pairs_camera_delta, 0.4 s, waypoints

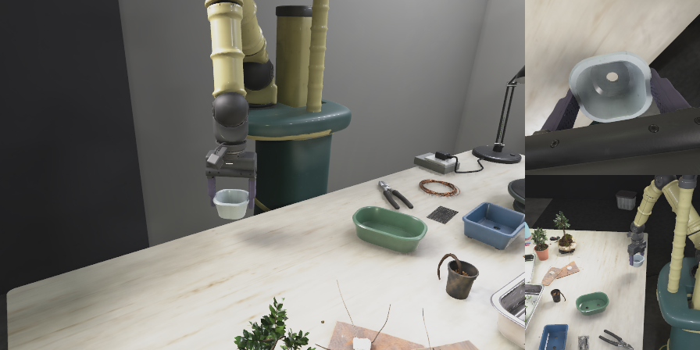R -72 63 891, -1 92 39, -99 -5 9, 81. Camera 506, 1 -92 -39

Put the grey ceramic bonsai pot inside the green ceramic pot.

position x=+150 y=-33 z=-16 rotation rx=-0.2 ry=+9.6 rz=+4.0 grip=-5
